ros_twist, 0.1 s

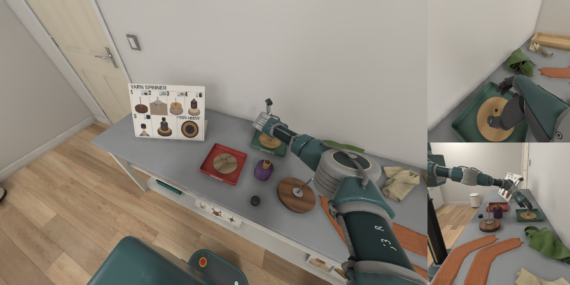R 776 -21 92, 56 17 -81, 28 -96 0, 58, tips 15 10 124, 24 83 126, 6 83 125, -10 40 66, -21 39 60. Base. Camera 126 33 629, 60 29 -75, 43 -90 0

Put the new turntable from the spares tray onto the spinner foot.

twist: {linear: {x: 0.001, y: -0.002, z: -0.040}, angular: {x: 0.00, y: 0.00, z: 0.00}}
gripper: {position: 0.057}
thumb: {thumb_x: 0.000, thumb_y: 0.015, thumb_z: 0.000}
index: {index_x: 0.000, index_y: -0.016, index_z: 0.000}
middle: {middle_x: 0.000, middle_y: -0.010, middle_z: 0.005}
ring: {ring_x: 0.000, ring_y: 0.000, ring_z: 0.000}
little: {little_x: 0.000, little_y: 0.000, little_z: 0.000}
cmd_vel: {linear: {x: 0.000, y: 0.000}, angular: {z: 0.00}}
